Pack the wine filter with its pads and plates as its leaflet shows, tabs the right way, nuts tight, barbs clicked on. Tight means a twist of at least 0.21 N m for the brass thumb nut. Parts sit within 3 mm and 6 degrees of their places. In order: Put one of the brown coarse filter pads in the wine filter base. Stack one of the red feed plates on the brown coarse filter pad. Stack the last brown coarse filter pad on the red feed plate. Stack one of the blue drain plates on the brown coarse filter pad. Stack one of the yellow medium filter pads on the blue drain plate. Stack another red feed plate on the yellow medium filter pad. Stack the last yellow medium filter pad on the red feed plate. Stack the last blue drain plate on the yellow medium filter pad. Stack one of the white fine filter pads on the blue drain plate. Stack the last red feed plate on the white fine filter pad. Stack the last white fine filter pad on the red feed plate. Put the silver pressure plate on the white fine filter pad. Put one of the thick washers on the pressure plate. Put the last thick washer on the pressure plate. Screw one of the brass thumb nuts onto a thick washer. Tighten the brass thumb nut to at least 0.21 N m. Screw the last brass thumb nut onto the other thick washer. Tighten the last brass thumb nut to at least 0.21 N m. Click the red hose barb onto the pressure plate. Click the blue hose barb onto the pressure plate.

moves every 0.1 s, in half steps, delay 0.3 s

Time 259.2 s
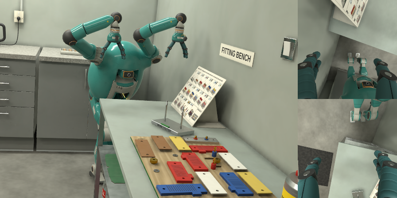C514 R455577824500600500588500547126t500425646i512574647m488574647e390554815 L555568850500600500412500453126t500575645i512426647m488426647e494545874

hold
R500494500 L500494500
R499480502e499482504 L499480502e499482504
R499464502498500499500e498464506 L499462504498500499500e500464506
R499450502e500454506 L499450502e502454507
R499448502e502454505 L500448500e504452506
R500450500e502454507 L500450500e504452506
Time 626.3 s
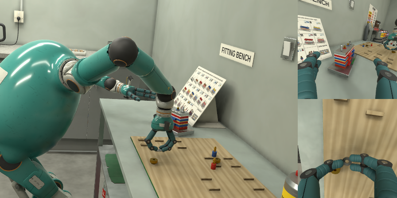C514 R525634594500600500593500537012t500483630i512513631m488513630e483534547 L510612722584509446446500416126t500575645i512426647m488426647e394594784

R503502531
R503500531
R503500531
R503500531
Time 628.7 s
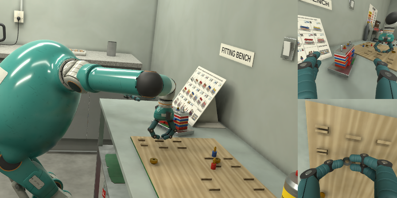C514 R529634628501600500592499540012t500483630i512513631m488513630e507561558 L510612722584509446446500416126t500575645i512426647m488426647e394594784

hold
hold
R499500502
R500498504
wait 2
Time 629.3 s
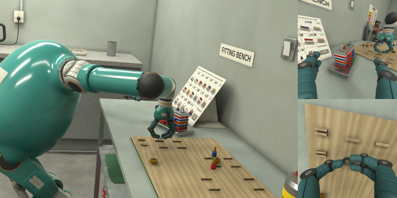C514 R529634630501600500592499540012t500483630i512513631m488513630e508562559 L510612722584509446446500416126t500575645i512426647m488426647e394594784

hold
R499500502e501494503
R500500504
R501498509
R500498511
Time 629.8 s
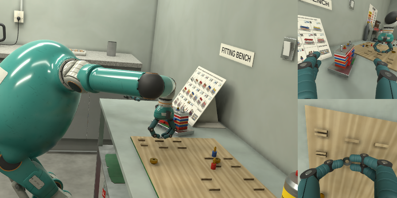C514 R529633631501600500592499540012t500483630i512513631m488513630e508562560 L510612722584509446446500416126t500575645i512426647m488426647e394594784

R501494513
R501494515
R499496519
R500494522
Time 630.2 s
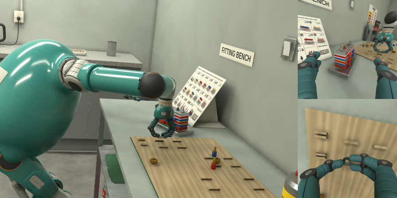C514 R529633632501600500592499540012t500483630i512513631m488513630e509563561 L510612722584509446446500416126t500575645i512426647m488426647e394594784

R501494524
R503494527
R502492529
R503492531
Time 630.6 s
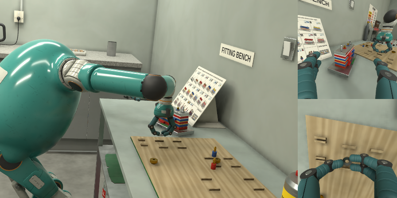C514 R529632636501600500592499540012t500483630i512513631m488513630e512565564 L510612722584509446446500416126t500575645i512426647m488426647e394594784

R503492531
R501492530
R501492530
R501494530
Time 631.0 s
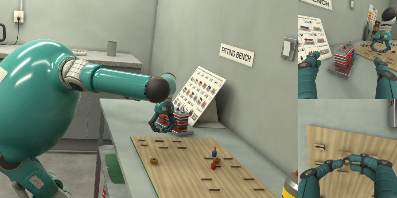C514 R529630642501600500592499540012t500483630i512513631m488513630e515568569 L510612722584509446446500416126t500575645i512426647m488426647e394594784

R503494531
R503492531
R501490530
R500490528
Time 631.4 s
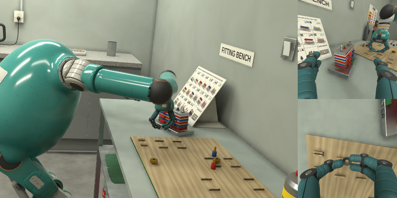C514 R530629649501600500592499540012t500483630i512513631m488513630e518570575 L510612722584509446446500416126t500575645i512426647m488426647e394594784

R502490529500498500500
R504488527
R502486529
R502484529502498501500
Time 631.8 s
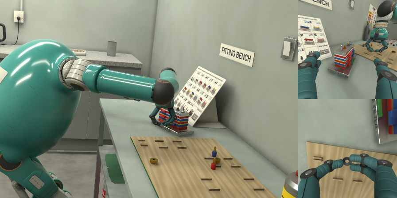C514 R530627655501600500592499540012t500483630i512513631m488513630e520572581 L510612722584509446446500416126t500575645i512426647m488426647e394594784

R500486528
R502486529500498500500m500500501
R503486527
R504484527500498500500
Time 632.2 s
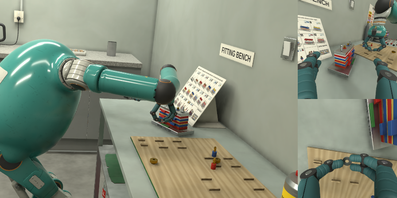C514 R531624662500600500591500542012t500483630i512513631m488513630e522572587 L510612722584509446446500416126t500575645i512426647m488426647e394594784

R503484527500496500500t500502499i500498500m500498499
R501486526
R501486526500498500500i500498499e504490527
R502486529500498500500
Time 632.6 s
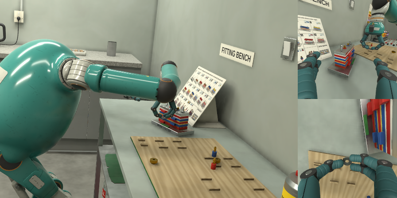C514 R531621668500600500590500543012t500483630i512513631m488513631e523572594 L510612722584509446446500416126t500575645i512426647m488426647e394594784

R504484529500498500500
R504484529500498500500
R502484529500498500500
R502484529500496500500
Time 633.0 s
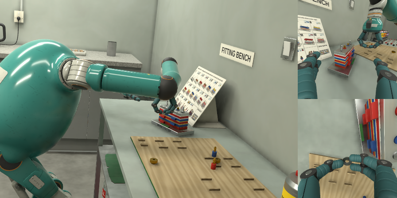C514 R531618673500600500589500545012t500483630i512512631m488513631e524571600 L510612722584509446446500416126t500575645i512426647m488426647e394594784

R502486529
R504488529
R504490529
R506490530
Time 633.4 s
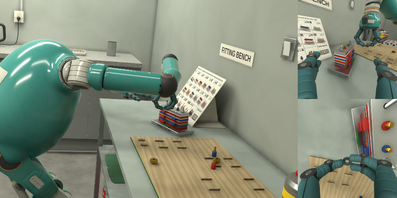C514 R532614680500600500589500546012t500483630i512512631m488513631e525570607 L510612722584509446446500416126t500575645i512426647m488426647e394594784

R506492530
R506494528
R506494530
R506494530
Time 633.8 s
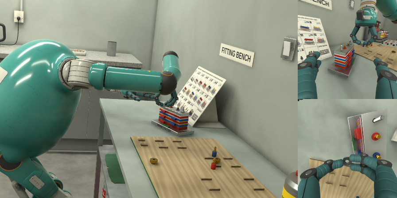C514 R533612686500600500588500547012t500483630i512512631m488513631e525569614 L510612722584509446446500416126t500575645i512426647m488426647e394594784

R506492530
R505492532
R506492530
R506494530
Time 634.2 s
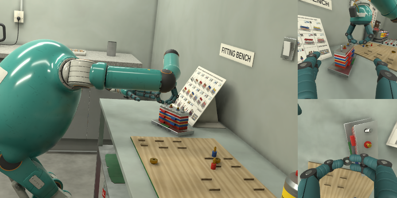C514 R534610692500600500588501547012t500483630i512512631m488513631e524568620 L510612722584509446446500416126t500575645i512426647m488426647e394594784

R506494530
R506496530
R506498530
R504502529
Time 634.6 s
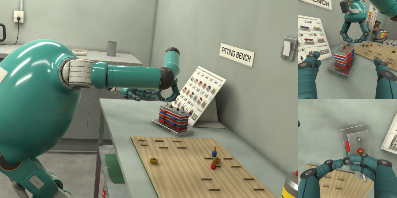C514 R535609699500600500588500547012t500483630i512512631m488513631e522567628 L510612722584509446446500416126t500575645i512426647m488426647e394594784

R503504525
R504504523
R503502520
R502502518
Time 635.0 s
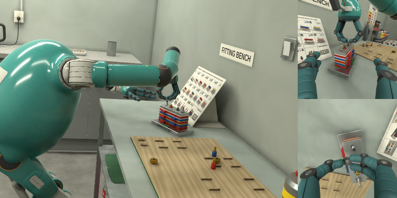C514 R536608705500600500588500547012t500483630i512512631m488513631e520566635 L510612722584509446446500416126t500575645i512426647m488426647e394594784

R503504514
R502504511
R501502509
R502502507
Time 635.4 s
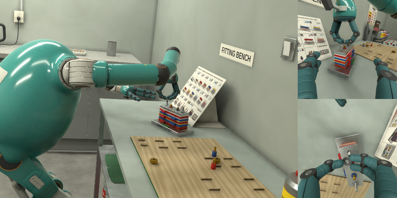C514 R537609710500600500588500547012t500483630i512512631m488513631e519566639 L510612722584509446446500416126t500575645i512426647m488426647e394594784

hold
hold
hold
hold
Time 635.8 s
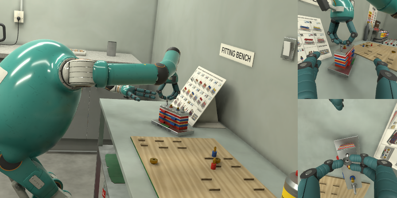C514 R537610712500600500588500547012t500483630i512512631m488513631e518566642 L510612722584509446446500416126t500575645i512426647m488426647e394594784

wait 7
R503502499
hold
R500504500
hold
R497504501
R500504500
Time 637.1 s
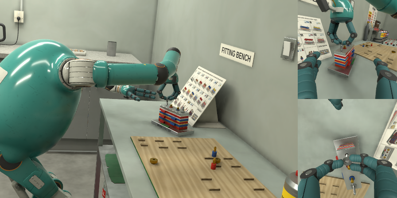C514 R538610712500600500588500547012t500483630i512512631m488513631e518566642 L510612722584509446446500416126t500575645i512426647m488426647e394594784

R500506500
hold
R500504500
R500504500
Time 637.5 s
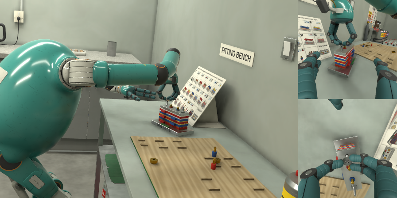C514 R537611712500600500588500547012t500483630i512512631m488513631e518567642 L510612722584509446446500416126t500575645i512426647m488426647e394594784

R500506500
R500506500
R500506500
R500508500
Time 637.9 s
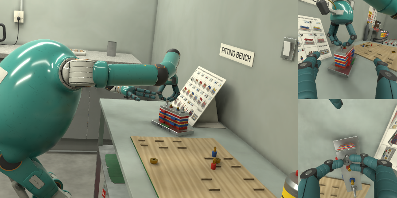C514 R538612712500600500588500547012t500483630i512512631m488513631e518567641 L510612722584509446446500416126t500575645i512426647m488426647e394594784

R500508500
R500508500
R500506500
R500508500
